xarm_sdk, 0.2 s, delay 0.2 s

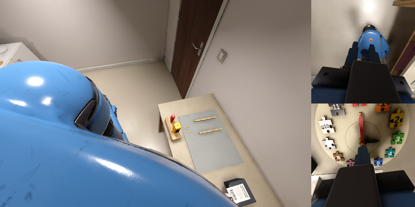R 110 -717 104, 0 -1 -100, -66 -75 1, 0. L 219 469 206, 0 0 -100, 64 -77 0, 26. Base. Camera 89 32 947, 45 27 -85, 52 -86 0
right.set_servo_cartesian([110.2, -717.4, 103.6, 179.6, -0.2, -41.4])
right.set_gripper_position(0)
left.set_servo_cartesian([219.4, 469.0, 205.6, -179.9, -0.1, 39.9])
left.set_gripper_position(234)
base.move(0.0, 0.0, 0.0)

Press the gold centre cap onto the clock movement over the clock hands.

right.set_servo_cartesian([71.9, -716.6, 151.0, 180.1, 0.0, -41.4])
right.set_gripper_position(362)
left.set_servo_cartesian([219.2, 470.8, 204.8, -180.0, 0.0, 39.9])
base.move(0.0, 0.4, 0.0)
